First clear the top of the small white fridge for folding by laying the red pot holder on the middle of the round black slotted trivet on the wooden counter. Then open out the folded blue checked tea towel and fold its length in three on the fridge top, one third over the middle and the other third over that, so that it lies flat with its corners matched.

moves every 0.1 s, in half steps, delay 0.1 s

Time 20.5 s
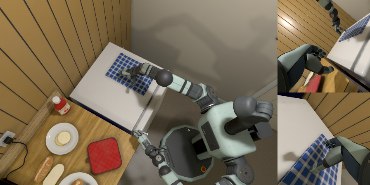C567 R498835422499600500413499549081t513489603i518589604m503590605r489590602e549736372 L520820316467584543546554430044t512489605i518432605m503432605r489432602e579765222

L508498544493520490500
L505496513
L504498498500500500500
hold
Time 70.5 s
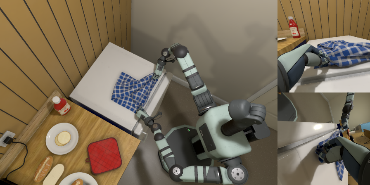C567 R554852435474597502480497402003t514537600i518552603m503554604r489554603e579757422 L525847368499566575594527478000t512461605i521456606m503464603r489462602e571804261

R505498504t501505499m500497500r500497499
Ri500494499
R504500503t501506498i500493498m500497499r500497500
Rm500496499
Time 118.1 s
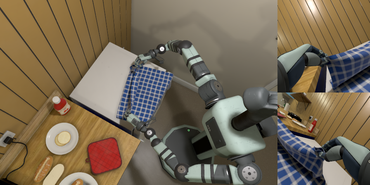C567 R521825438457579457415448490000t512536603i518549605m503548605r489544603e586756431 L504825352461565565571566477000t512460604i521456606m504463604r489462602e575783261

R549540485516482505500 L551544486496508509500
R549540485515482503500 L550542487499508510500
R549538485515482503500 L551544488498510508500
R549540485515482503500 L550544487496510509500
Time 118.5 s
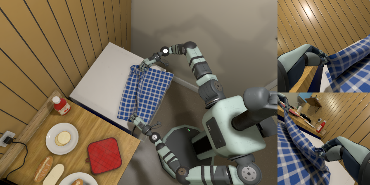C567 R531835435460583460419448472000t512536603i518549605m503548605r489544603e594761433 L515834350461564566565570470000t512460604i521456606m504463604r489462602e577788258

R547540486515484503500 L550544487497508511500
R545536487515484503500 L548542488497508511500
R529522491510490501500 L530524493
R512506496503496501500
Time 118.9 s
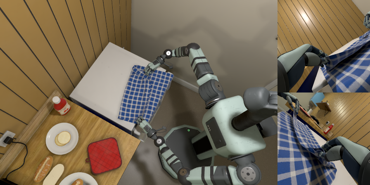C567 R541843433462586464425449458000t513536603i518549605m503547605r489544603e600766434 L524843348461563567558573465000t512460604i521456606m504463604r489462602e581794257

L502500499
hold
hold
hold
hold
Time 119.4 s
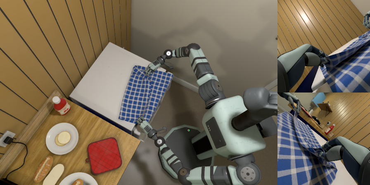C567 R541844433463586464425449457000t513536603i518549605m503547605r489544603e601767434 L525844348461563567558573465000t512460604i521456606m504463604r489462602e581795257

hold
hold
R516504491511496494500 L510506493499502503500
R531512486518490488500 L517512486497504504500
R536514483521488484500 L521516484498506505500
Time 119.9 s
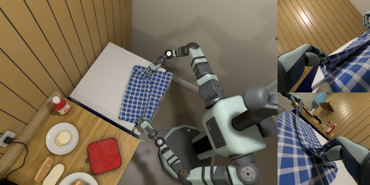C567 R543845432466588468425454453000t513536603i518549605m503547605r489544603e599765434 L526845347461563567557574464000t512460604i521456606m504463604r489462602e581795256

R537514484521488484500 L521516484498506505500
R537516484521488484500 L520516487498504505500
R534516486521490484500i499490497e452472483 L521514489498504505500e511514492
R521508493518494483500t501509497i499493498m500497499r500501500e456468485 L514508492
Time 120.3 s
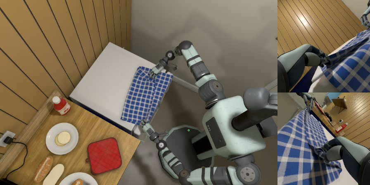C567 R551849430479596480425471440000t513536603i518549605m503547605r489544603e587757431 L530849344461563567553575460000t512460604i521456606m504463604r489462602e583797255

R508500498516498482500t501500500i500497500m501500500r500504500e460466481
R503500501514500483500t500491501i500503500m500504500r501507499
R503500501514500483500t500493501i500501500m500502500r500505500
R503500501514498483500t500490501i500505500m500505500r500506500
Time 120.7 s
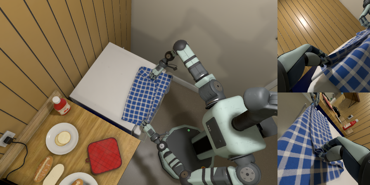C567 R553850430491599491424487437004t513532604i518549605m503549605r489548602e578750427 L531849344461563568552575460000t512460604i521456606m504463604r489462602e584798254

R501500502512498484500t500496500i500502500m500501500r500502500
R506500515508500489500t500495500i500504500m500504500r500505500
R512498530t500499500i500501500m500501500r500502500
R514498538t500496500i500504500m500505500r500505500
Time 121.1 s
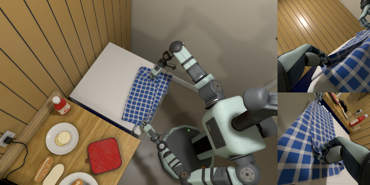C567 R554850433501600498423500436014t512526604i517553605m503552605r489553602e572747423 L530849344461563568552575460000t512460604i521456606m504463604r489462602e584798254

R515498540t500498500i500502500m500502500r500502500
R514498538t500495500i500505500m500505500r500505500
R512498539t500498500i500502500m500502500r500501500
R512496539t500496500i500504500m500505500r500504500
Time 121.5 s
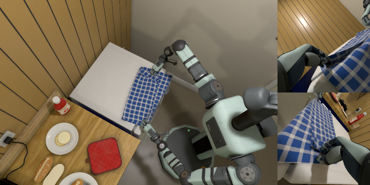C567 R556850442501600498423500436022t512522604i517557605m503556605r489557602e577750427 L531849344461563568552575460000t512460604i521456606m504463604r489462602e584798254

R514496538t500499500i500501500m500501500r500501500
R514498538t500495500i500504500m500504500r500505500
R513498536t500494500i500506500m500505500r500506500
R510498522i500505500r500505500
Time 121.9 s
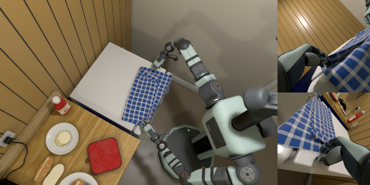C567 R558850450501600498423500436028t512519604i518560605m503560605r489561602e584754430 L531849344461563568552575460000t512460604i521456606m504463604r489462602e584798254

hold
hold
hold
hold
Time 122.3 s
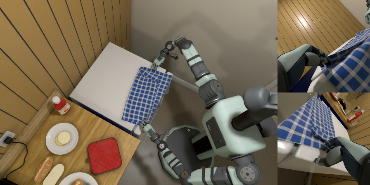C567 R559850452501600498423500436037t512515604i518564605m503564605r489564602e587756432 L531849344461563568552575460000t512460604i521456606m504463604r489462602e584798254

hold
R502482495t501497500i500503500m500503500r500503500
R497468490t501498500i500502500m500502500r500502500
R492464486t500495500i500505500m500505500r500505500
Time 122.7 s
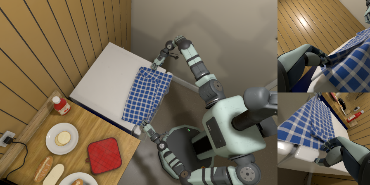C567 R559848452501600498423500436039t512514604i518565605m503565605r489566602e586755431 L531849344461563568552575460000t512460604i521456606m504463604r489462602e584798254

R487468484t500499500i500501500m500501500r500501500e481472490
R476476486502496499500t500496500i500504500m500504500r500504500e484470491 L502498495
R466486484504494498500t500499500i500501500m500501500r500501500e484476491 L501498493
R456492483504494498500t500495500i500505500m500504500r500504500 L499498489
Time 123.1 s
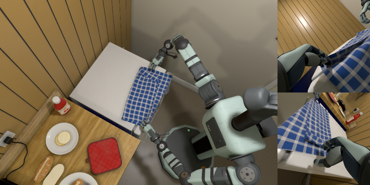C567 R554843449502600499424501435045t512510604i518568605m503569605r489569602e581749429 L531849343461563568552575460000t512460604i521456606m504463604r489462602e584798253

R449494482504492498500t500499500i500501500m500501500r500501500 L499498489
R450496484505492497500t500496500i500504500m500504500r500504500 L499500489
R450494484505492497500t500499500i500501500m500501500r500501500 L499498489
R455496484504494498500t500496500i500504500m500504500r500504500 L499498489
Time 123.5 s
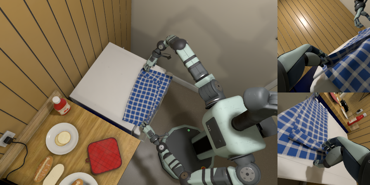C567 R544842446504600502428504431051t512507604i518571605m503572605r489572602e576746426 L530849341461563568552575460000t512460604i521456606m504463604r489462602e584798252

R459498483504494498500t500499500i500501500m500501500r500501500 L500498491
R474508485t500496500i500504500m500504500r500504500 L501498493
R486516487t500499500i500501500m500501500r500501500
R495522491t500496500i500504500m500504500r500504500
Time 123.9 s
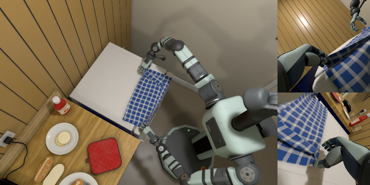C567 R536843443505600504430506428057t512505604i518575605m503574605r489575602e572746423 L529849340461563568552575460000t512460604i521456606m504463604r489462602e583797251

R498524492t500499500i500501500m500501500r500501500
R498524492t500495500i500504500m500504500r500504500
R500522491t500493500i500506500m500506500r500506500
R501512493t500491500i500508500m500509500r500509500
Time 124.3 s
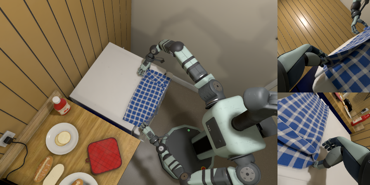C567 R534849442505600504430506429063t512501604i518578605m503577605r489578602e572750424 L529849340461563568552575460000t512460604i521456606m504463604r489462602e583797251

R503502496i500506500
hold
hold
hold
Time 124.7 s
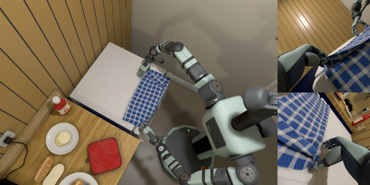C567 R534850441505600504430506429079t512493604i518585605m503585605r489586602e573751424 L529849340461563568552575460000t512460604i521456606m504463604r489462602e583797251

hold
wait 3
R504484498t500501500m500499500
R504472498t500505500i500497500m500495500r501497500
R504470495t500506500i500496500r501496500
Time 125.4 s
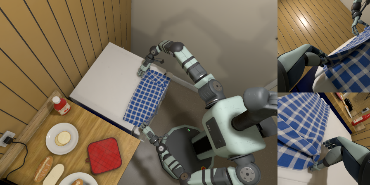C567 R534849441505600504430506429079t512494604i518585606m503585605r489586602e572750424 L529849340461563568552575460000t512460604i521456606m504463604r489462602e583797251

R507474492i500496500m500495500r500496500
R510480490t500505500i500497500m500495500r500496500
R514488488t500505500i500496500m500495500r500496500
R516494484498500501500t500505500m500495500r500496500
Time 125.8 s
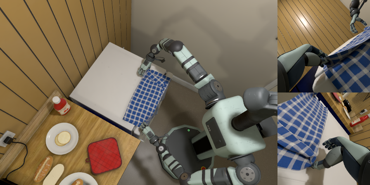C567 R535844440504600505430506429067t512500604i518580606m503579605r489581602e570745422 L529849340461563568552575460000t512460604i521456606m504463604r489462602e583797251

R517496482t500505500i500495500m500495500r500495500
R517498482499498503500t500505500m500495500r500496500
R517498482t500505500i500495500m500495500r500495500
R519498481498500501500t500504500m500495500r500496500
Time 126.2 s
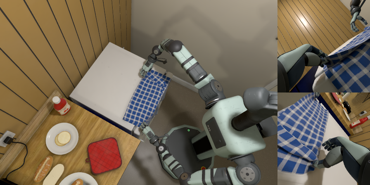C567 R538844437503600504431505428056t512506604i518575606m503573605r490576602e569743421 L529849340461563568552575460000t512460604i521456606m504463604r489462602e583797251

R519498481t500504500i500495500m500495500r500494500
R517498482t500504500m500495500
R517500482499500503500t500504500i500495500m500495500r500494500
R516502484t500504500i500496500m500495500r500495500
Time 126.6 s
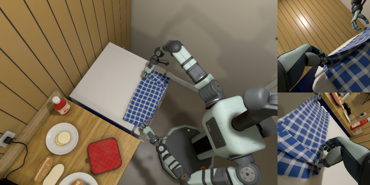C567 R541844433503600503431504428046t512510604i518570606m503567605r490570602e568741419 L529849340461563568552575460000t512460604i521456606m504463604r489462602e583797251

R515504485t500504500i500495500m500495500r500495500
R512508489t500504500i500495500m500495500r500495500
R507514492t500504500i500495500m500495500r500495500
R504520495t500504500i500494500m500496500r500495500
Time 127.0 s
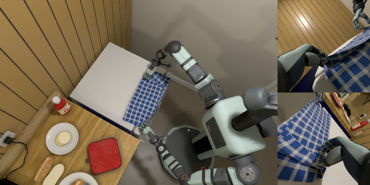C567 R544845431502600503431503428036t512515604i518565606m503561605r490564602e567741419 L529849340461563568552575460000t512460604i521456606m504463604r489462602e583797251

R504522498t500504500i500494500m500496500r500495500
R504522498t500504500i500494500m500497500r500495500
R502520499t500504500
R502512499t501500500m501500500r500497500
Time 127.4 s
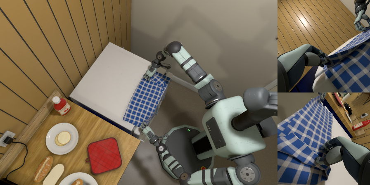C567 R544850430502600502431503428025t512519604i518558606m503556605r490558602e568745420 L529849340461563568552575460000t512460604i521456606m504463604r489462602e583797251

Rt501507499i500495499m500498500r500495500
Rt501514497i500491498m500495499r500493500
Rt501516495i500490497m500494498
Rt501511497m500495499r500495500
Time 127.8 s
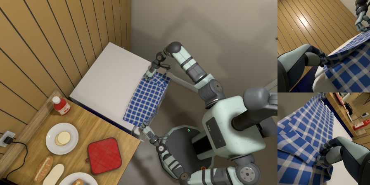C567 R544852430502600502431503428015t513525604i518552605m503554605r490553602e569746421 L529849340461563568552575460000t512460604i521456606m504463604r489462602e583797251

Rt500502500i500498500r500496500
Rt499496502i500501501m500500501
Rt499495502m500500501r500497500
Ri500501501
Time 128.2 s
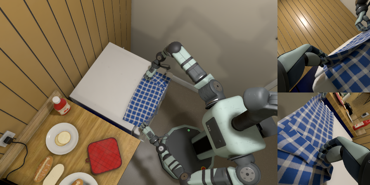C567 R544852430502600502431503428002t513534602i518547604m503550604r490547603e569746421 L529849340461563568552575460000t512460604i521456606m504463604r489462602e583797251

Rt500497501r500498500
Rt500497501m500499500
Rr500498500
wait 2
Rt500499501i500503501m500502501r500502500
Rt500495501i500507501m500506501r500511500
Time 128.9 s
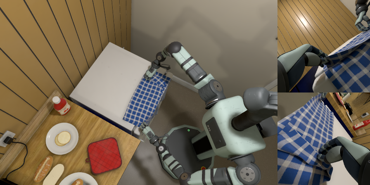C567 R544852430502600503431503428008t513528604i518548605m503549605r490544603e569746421 L529849340461563568552575460000t512460604i521456606m504463604r489462602e583797251

Ri500507500m500506500r500509500
hold
Rr500505500
hold
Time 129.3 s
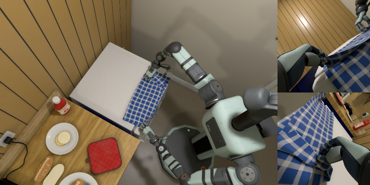C567 R544852430502600503431503428018t513524605i518555605m503555605r490553603e569746421 L529849340461563568552575460000t512460604i521456606m504463604r489462602e583797251

hold
hold
R504500498498500501500
Rt500498500i500501500m500501500r500501500
R504500500t500496500i500503500m500503500r500502500
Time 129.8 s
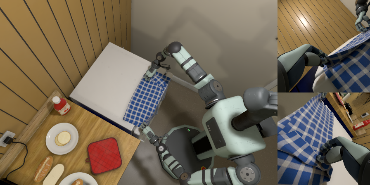C567 R544852430502600502431503428019t513524605i518555605m503555605r490556603e569747421 L529849340461563568552575460000t512460604i521456606m504463604r489462602e583797251

R505500502498500501500t500497500i500501500m500501500r500501500
R506500503t500493500i500504500m500504500r500504500
R509500504t500495500i500501500m500502500r500502500
R509500504499500503500t500491500i500505500m500505500r500505500
